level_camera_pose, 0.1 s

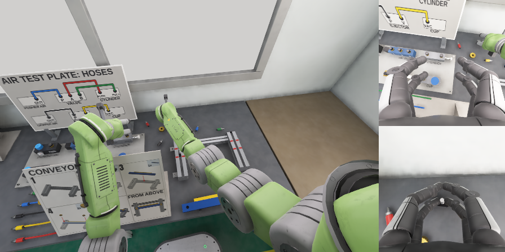R -125 702 665, -10 71 69, 99 0 15, 0, tips 18 -4 146, 18 8 146, -18 11 147, -18 -10 147. L -291 523 402, -18 76 62, 96 0 28, 60, tips 18 38 146, 18 -38 147, -18 -38 147, -18 38 147. Base. Camera 744, 0 78 62, 100 0 0
R469675416490571569599500515000t500500500i500500500m500500500r500500500 L427631350482576562596500528060t500500500i500500500m500500500r500500500 B500500500

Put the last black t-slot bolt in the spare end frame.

R470671416490569571599500514000t500504499i500496498m500493497r500507497 L427631350482576562596500528059
